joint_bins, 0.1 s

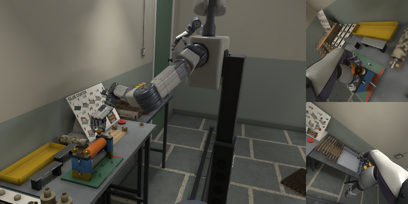R joints 2 70 52 131 87 -112 26, 340 -422 515, 0 0 -100, 100 0 0, 96, tips 15 -12 123, 21 106 124, 4 106 125, -13 107 122, -28 104 102. L joints 29 63 -50 109 26 -92 106, 478 425 162, 0 0 -100, -42 -91 0, 11, tips 2 -29 125, 27 -67 126, 6 -44 70, -10 -42 62, -22 -40 57. Torso joints 901. Base. Camera -241 1412 701, 37 -88 -30, -91 -40 4

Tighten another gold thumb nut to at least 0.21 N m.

128 128 128 128 128 128 128 255 128 128 128 128 128 128 128 128 128 128 128 128 128 128 128 128 128 128 128 128 128 128 46 130 127 128 127 129 128 128 128 128 128 128 128 128 128 128 128 128 128 128
